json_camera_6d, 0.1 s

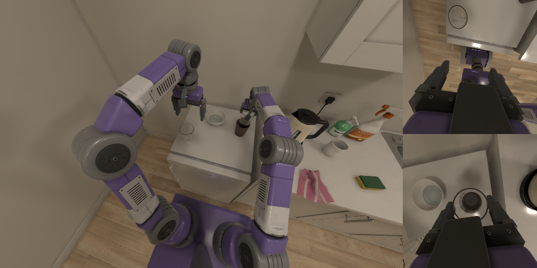R 290 -135 823, 12 20 97, 96 23 -17, 78. L -45 -81 544, 0 58 81, 96 23 -16, 94. Camera 1659, 0 -58 -81
{"right": {"position": [0.290, -0.135, 0.823], "rotation": [0.258, -0.953, 0.162, 0.959, 0.231, -0.167], "gripper": 0.078}, "left": {"position": [-0.045, -0.081, 0.544], "rotation": [0.285, -0.781, 0.556, 0.959, 0.232, -0.164], "gripper": 0.094}}

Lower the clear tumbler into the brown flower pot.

{"right": {"position": [0.289, -0.136, 0.821], "rotation": [0.256, -0.954, 0.157, 0.959, 0.230, -0.166], "gripper": 0.072}, "left": {"position": [-0.046, -0.081, 0.543], "rotation": [0.285, -0.781, 0.556, 0.959, 0.232, -0.165], "gripper": 0.094}}
